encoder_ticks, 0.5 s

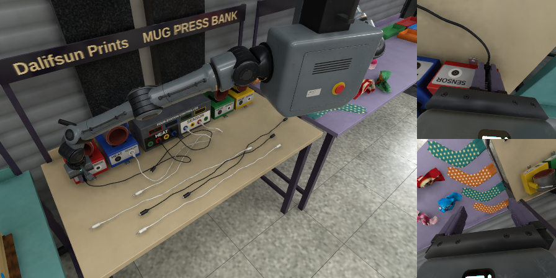R joints 134 -11 121 75 84 46 -144, 541 -374 1302, 0 0 -100, 0 100 0, 94. L joints 5 76 -52 24 -36 39 73, 171 879 849, 24 9 -97, -34 94 0, 13. Torso joints 497. Base. Camera -694 587 1730, 71 -22 -66, -30 -95 0
3572,1919,3429,2901,3003,2576,412,94,2110,2917,1458,2324,1635,2488,2873,13,497,0,0,2048

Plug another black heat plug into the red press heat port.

3573,1920,3430,2900,3003,2577,413,94,2151,2916,1398,2319,1653,2499,2897,0,497,0,0,2048
